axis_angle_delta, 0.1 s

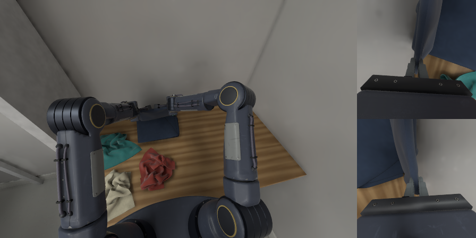R 701 -100 995, 71 1 -71, 71 1 71, 10. L 700 117 993, 70 1 -71, -71 0 -70, 8. Base. Head -12 48. Camera 52 -17 1601, 65 -14 -75, -21 -98 0

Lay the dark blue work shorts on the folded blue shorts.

right position: -0.8 -0.1 -0.5; rotation: -0.64 0.66 -0.39 0.1; gripper: 0.6
left position: -0.8 -0.1 -0.4; rotation: 0.84 -0.37 0.40 0.1; gripper: 0.5
base: 0.0 0.0 0.0
head: -0.1 0.1
